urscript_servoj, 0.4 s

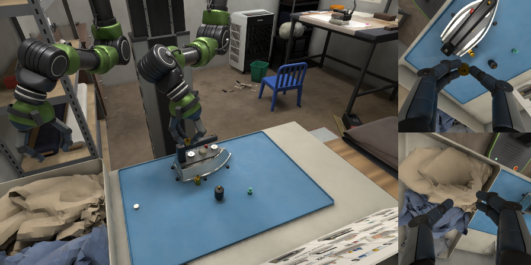R joints 27 -11 122 -23 -78 -145, 382 -424 1023, 0 0 -100, -44 90 0, 41, tips 0 -30 145, 12 29 147, -12 29 146. L joints -48 11 90 -40 -102 -96, 427 -65 979, -3 1 -100, 71 70 -1, 13, tips 0 16 145, 12 -14 145, -12 -15 146. Torso joints 793. Base. Camera 975 -220 1419, -76 26 -59, 36 93 -4
servoj([0.4753, -0.1842, 2.1210, -0.4034, -1.3579, -2.5355]) # right
rq_move(172) # right
set_thumb([0.000, -0.030, 0.145]) # right
set_index([0.012, 0.029, 0.147]) # right
set_middle([-0.012, 0.029, 0.146]) # right
servoj([-0.8390, 0.1925, 1.5735, -0.6980, -1.7718, -1.6765]) # left
rq_move(228) # left
set_thumb([0.000, 0.016, 0.145]) # left
set_index([0.012, -0.014, 0.145]) # left
set_middle([-0.012, -0.015, 0.146]) # left
set_torso([0.793])
set_base([0.000, 0.000, 0.0000])

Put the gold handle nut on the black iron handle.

servoj([0.4749, -0.1815, 2.1169, -0.4015, -1.3596, -2.5369]) # right
rq_move(171) # right
set_middle([-0.012, 0.028, 0.146]) # right
servoj([-0.9385, 0.1303, 1.6110, -0.6911, -1.7737, -1.6494]) # left
rq_move(255) # left
set_thumb([0.000, 0.008, 0.142]) # left
set_index([0.012, -0.007, 0.143]) # left
set_middle([-0.012, -0.006, 0.142]) # left
set_base([0.000, 0.000, -0.0003])
